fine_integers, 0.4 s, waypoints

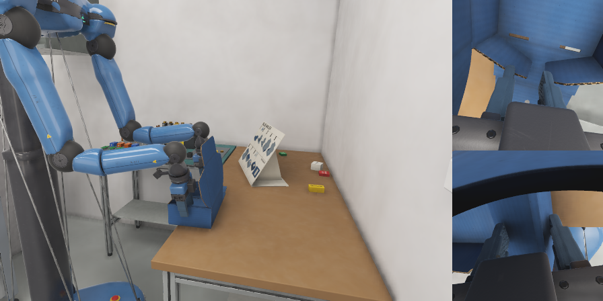R 503 -70 63, 11 26 -96, -7 -96 -27, 53. L 545 166 78, 17 -2 -99, -98 8 -17, 32. Base. Camera 706 -944 507, -8 96 -25, 100 9 3
50255,-6970,6330,-28693,1273,-1413,5296,54506,16630,7796,-20544,22192,-1901,3231,0,0,0

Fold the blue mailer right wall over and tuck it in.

50392,-6990,5982,-28930,1258,-1435,4513,54287,16637,7125,-20646,22267,-1753,3410,8,-8,-4
